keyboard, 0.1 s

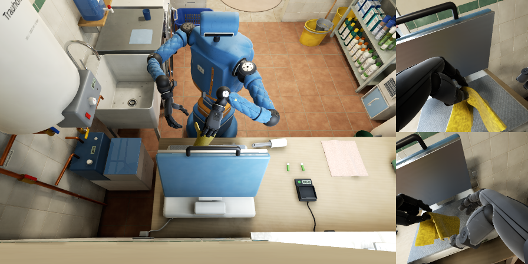R -78 908 541, 75 58 -32, -47 12 -88, 62, tips 17 8 123, 27 86 125, 6 86 124, -16 86 121. L 30 911 462, -40 89 -24, 2 27 96, 0, tips 16 -37 124, 24 -56 125, 6 -44 74, -13 -40 65. Camera 2075, 0 89 46, 100 0 0

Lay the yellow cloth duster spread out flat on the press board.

R> d16 s1
